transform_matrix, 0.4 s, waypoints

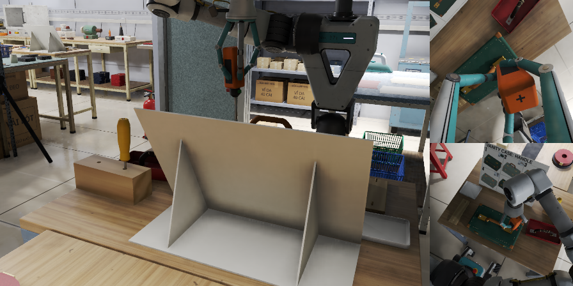R 404 -183 1050, -4 -1 -100, -91 -40 4, 31, tips 0 -10 195, 27 -13 193, -2 25 194. Camera 1371 243 1222, -84 -43 -32, -46 89 1
matrix: 0.403 -0.914 -0.036 0.404 -0.915 -0.403 -0.005 -0.183 -0.010 0.035 -0.999 1.050; gripper: 0.031; thumb: 0.000 -0.010 0.195; index: 0.027 -0.013 0.193; middle: -0.002 0.025 0.194

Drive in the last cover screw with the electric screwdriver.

matrix: 0.402 -0.915 -0.033 0.403 -0.915 -0.402 -0.009 -0.184 -0.005 0.034 -0.999 1.053; gripper: 0.016; thumb: 0.002 0.006 0.188; index: -0.019 0.013 0.184; middle: 0.003 -0.025 0.181
